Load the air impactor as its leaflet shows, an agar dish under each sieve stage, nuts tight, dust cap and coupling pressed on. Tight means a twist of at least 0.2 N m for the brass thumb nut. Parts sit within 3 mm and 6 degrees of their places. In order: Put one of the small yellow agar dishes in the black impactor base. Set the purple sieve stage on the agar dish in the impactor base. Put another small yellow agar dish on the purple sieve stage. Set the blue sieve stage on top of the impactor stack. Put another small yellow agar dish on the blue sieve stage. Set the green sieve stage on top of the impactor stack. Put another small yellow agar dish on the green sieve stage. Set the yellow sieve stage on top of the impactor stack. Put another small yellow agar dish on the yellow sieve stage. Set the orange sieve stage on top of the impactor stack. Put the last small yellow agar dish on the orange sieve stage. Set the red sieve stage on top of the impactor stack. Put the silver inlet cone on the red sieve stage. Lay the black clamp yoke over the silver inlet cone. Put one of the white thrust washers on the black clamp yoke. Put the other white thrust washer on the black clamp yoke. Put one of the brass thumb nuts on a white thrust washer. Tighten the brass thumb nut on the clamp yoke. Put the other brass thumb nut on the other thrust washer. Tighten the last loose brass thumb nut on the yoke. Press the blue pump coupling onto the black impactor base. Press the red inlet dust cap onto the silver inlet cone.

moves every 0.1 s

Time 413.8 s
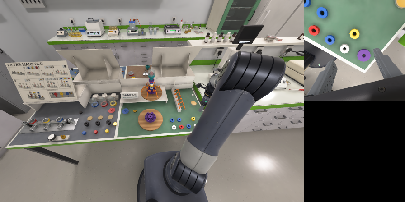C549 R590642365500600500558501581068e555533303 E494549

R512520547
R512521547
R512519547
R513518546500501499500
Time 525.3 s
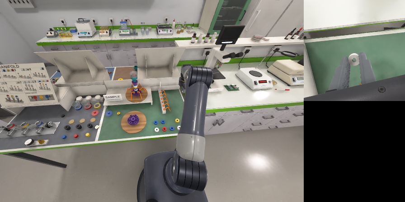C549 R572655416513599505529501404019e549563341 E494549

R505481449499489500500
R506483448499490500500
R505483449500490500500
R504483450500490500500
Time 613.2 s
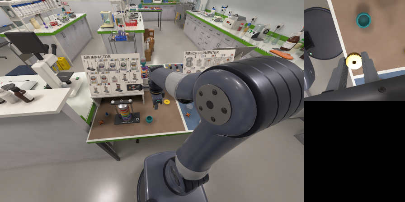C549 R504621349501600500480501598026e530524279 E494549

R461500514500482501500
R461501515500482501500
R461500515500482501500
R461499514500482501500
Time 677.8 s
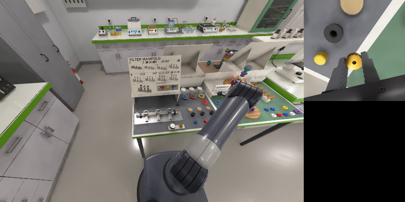C549 R644673375500600500557500582026e592572323 E494549

R498486499
R496473497
R487463491
R476461482
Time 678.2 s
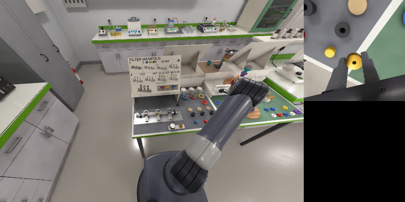C549 R640661372501600500557500582026e589565320 E494549

R468464475
R464472471
R463476469
R463478468
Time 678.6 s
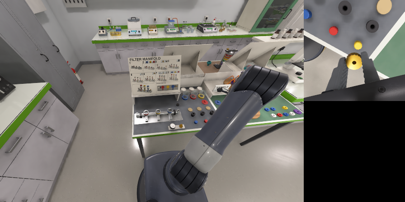C549 R625649360501600500557499582026e577546310 E494549

R462479469
R461480469
R461481468
R461481468
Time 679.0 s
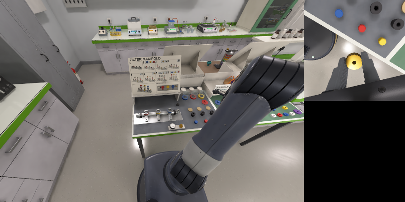C549 R609641346501600500557499582026e564533298 E494549

R462480468
R463479468
R462479467
R461480468
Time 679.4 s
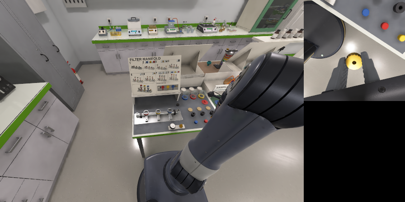C549 R592632333501600500557499582026e549525282 E494549

R463480470
R467480473
R475484478
R483490485
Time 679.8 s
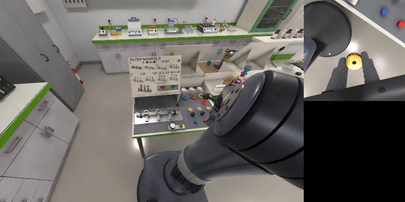C549 R580625323501600500557499582026e535523267 E494549

R492495493
hold
hold
hold
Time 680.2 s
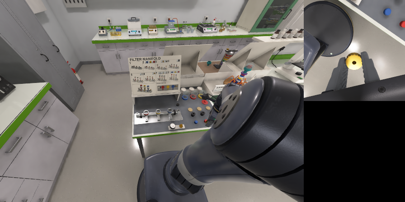C549 R578624321500600500557500582026e533523264 E494549

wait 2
R500500501
hold
R501500501
hold
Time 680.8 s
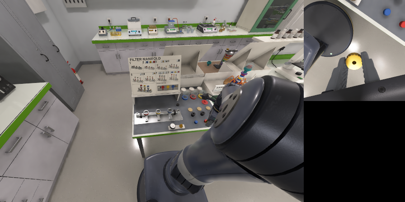C549 R578624321500600500557500582026e533523264 E494549

hold
hold
B499503500
B496511500
B492522500
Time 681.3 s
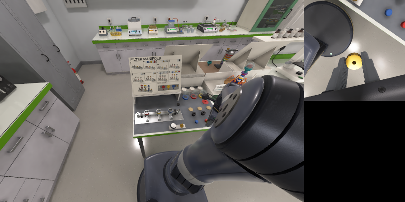C549 R578624321500600500557500582026e533523264 E494549

B487533500
B483543501
B480551501
B478556501
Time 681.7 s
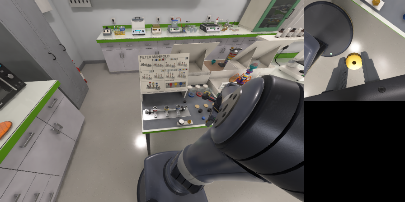C549 R578624321500600500557500582026e536523266 E494549

B478559500
B478559500
B478558501
B479554501
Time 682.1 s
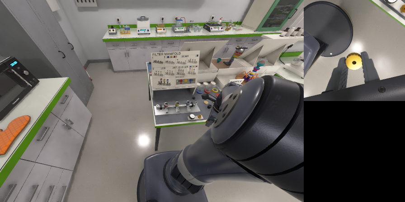C549 R579624321500600500557500582026e536523266 E494549

B482547500
B485539500
B489529501
B493517500
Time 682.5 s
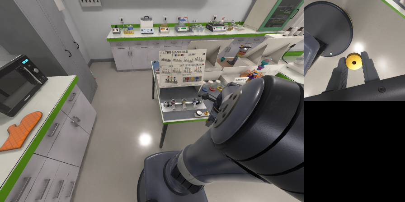C549 R579624321501600500557500582026e534523265 E494549

B497507499
B500504496
B500507490
B500513482
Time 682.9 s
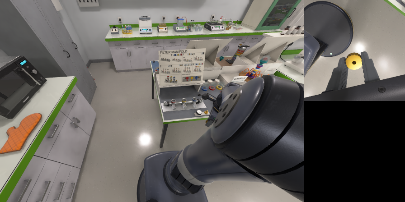C549 R578624321500600500557500582026e533523264 E494549

B500518475
B500523469
B500528464
B501533457
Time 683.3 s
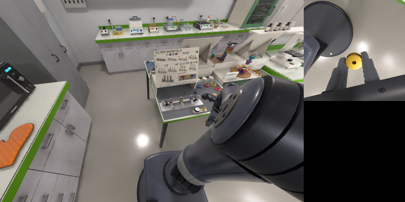C549 R578624321500600500557500582026e534523264 E494549

B501537450
B501540446
B501544440
B502549435
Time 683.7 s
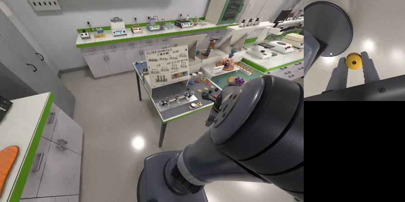C549 R578624321500600500557500582026e535523265 E494549

B502552431
B502555427
B503557423
B503558422
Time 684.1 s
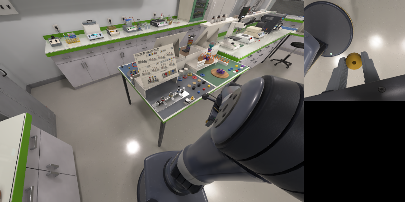C549 R578624321500600500557500582026e536523265 E494549

B503560420
B503562417
B503562417
B504563416
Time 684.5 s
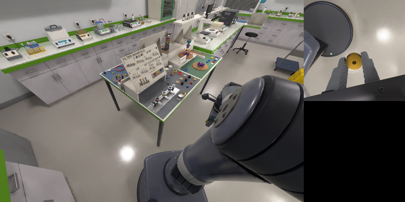C549 R578624321500600500557500582026e536523265 E494549

B504563415
B503562417
B503562417
B503560419
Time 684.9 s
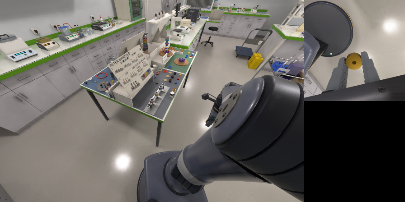C549 R578624321500600500557500582026e536523265 E494549

B503558422
B503558423
B502555427
B502552430
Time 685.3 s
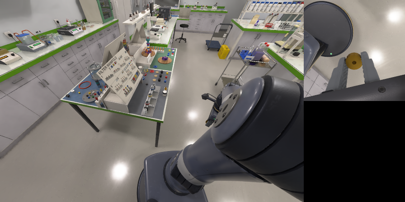C549 R579624321500600500557500582026e536523265 E494549

B502548436
B502546439
B501542444
B501538449
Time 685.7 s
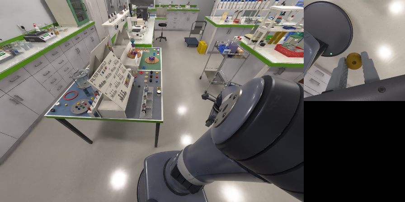C549 R579624321500600500557500582026e535523265 E494549

B501533456
B500528462
B500524468
B500519474
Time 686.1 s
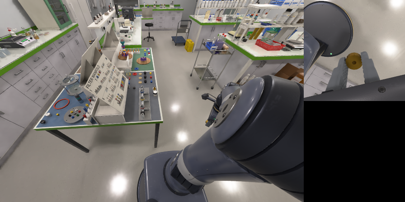C549 R578624321500600500557500582026e534523264 E494549

B500515480
R501500500 B500509487
B500505494
B500503499
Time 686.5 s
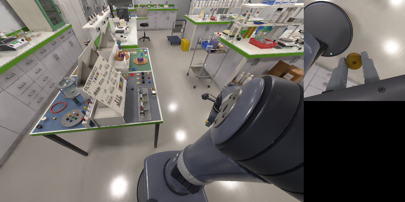C549 R578624321500600500557500582026e533523264 E494549

B500505501
B500510500
B500516500
B500521500
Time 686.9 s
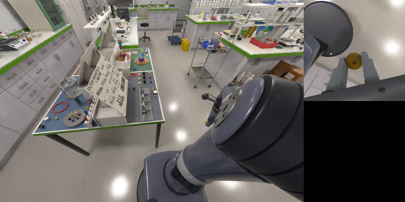C549 R578624321500600500557500582026e534523264 E494549

B500525501
B500529501
B500534500
B500538500
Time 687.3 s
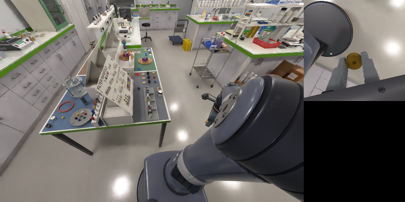C549 R578624321500600500557500582026e532523264 E494549

B500542500
B500546500
B500550501
B500554501
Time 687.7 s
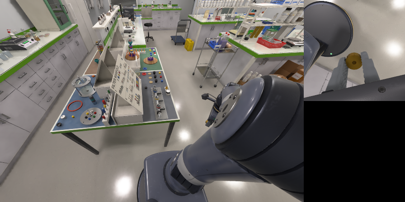C549 R578624321500600500557500582026e536523264 E494549

B500558500
B500560500
B500563501
B500566501
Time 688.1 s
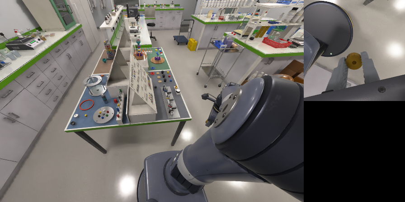C549 R578624321500600500557500582026e536523265 E494549

B500568500
B500570500
B500571501
B500573501
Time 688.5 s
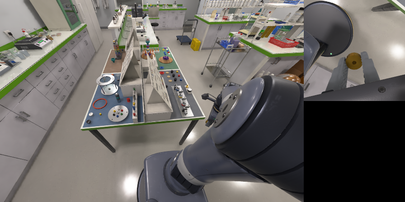C549 R578624321500600500557500582026e537523265 E494549

B500574501
B500574501
B500574500
B500576500
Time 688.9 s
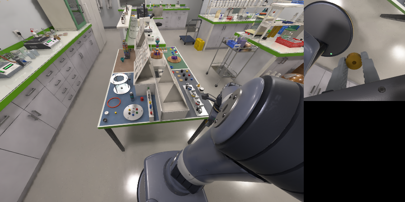C549 R578624321500600500557500582026e537523265 E494549

B499575501
B499575501
B500573500
B501573500
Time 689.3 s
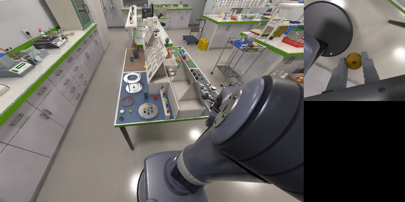C549 R578624321500600500557500582026e537523265 E494549

B500572501
B500570501
B500567501
B500565500
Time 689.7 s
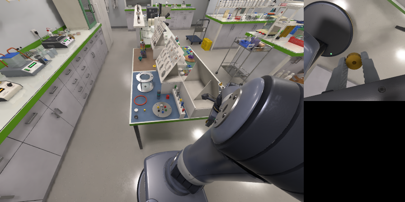C549 R578624321500600500557500582026e536523265 E494549

B500562500
B500560501
B500557501
B500552500
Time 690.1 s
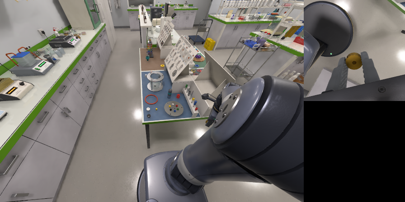C549 R579624321500600500557500582026e536523265 E494549

B500549500
B500546500
B500542501
B500537501
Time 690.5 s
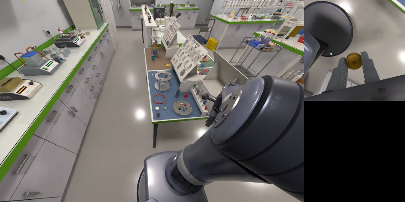C549 R578624321500600500557500582026e535523264 E494549

B500532500
B500529500
B500525500
B500519500
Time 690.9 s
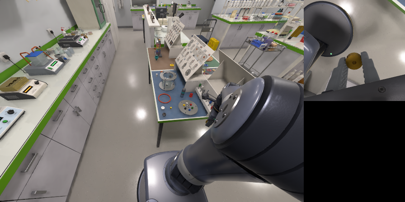C549 R579624321500600500557500582026e534523264 E494549

B500514500
B500509500
B500505500
B500503498
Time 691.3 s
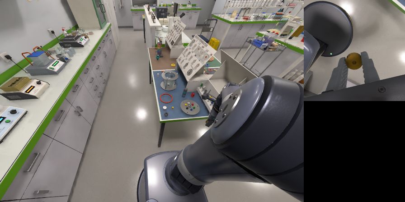C549 R578624321500600500557500582026e533523264 E494549

B500505493
B500510487
B500516480
B501521473
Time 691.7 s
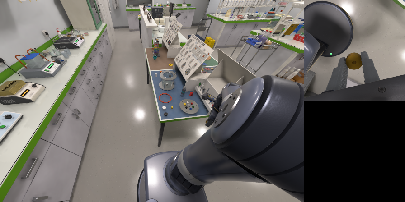C549 R578624321500600500557500582026e534523264 E494549

B502525466
B502529460
B502534454
B503539448
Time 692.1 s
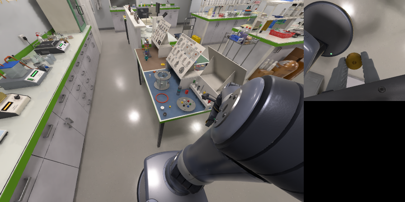C549 R578624321500600500557500582026e535523264 E494549

B503543443
B504547438
B504550433
B505553429
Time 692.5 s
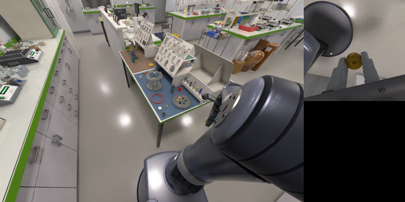C549 R578624321500600500557500582026e535523265 E494549

B505555426
B505558423
B505559421
B506562417
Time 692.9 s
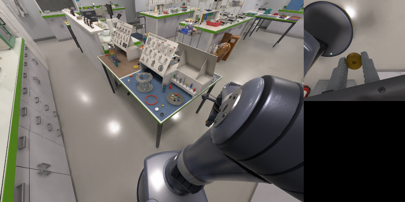C549 R578624321500600500557500582026e536523265 E494549

B506562417
B507563416
B507563416
B506563416
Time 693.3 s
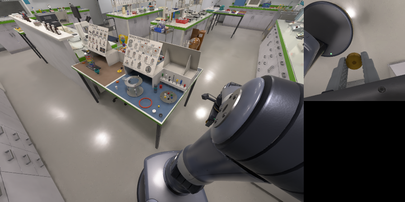C549 R578624321500600500557500582026e536523265 E494549

B506562417
B506562417
B506560420
B505558423
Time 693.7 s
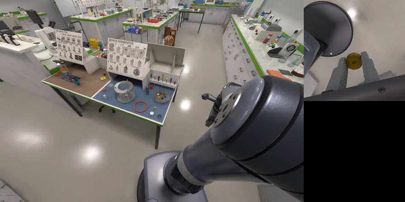C549 R578624321500600500557500582026e536523265 E494549

B505555426
B505552429
B505550433
B504547437
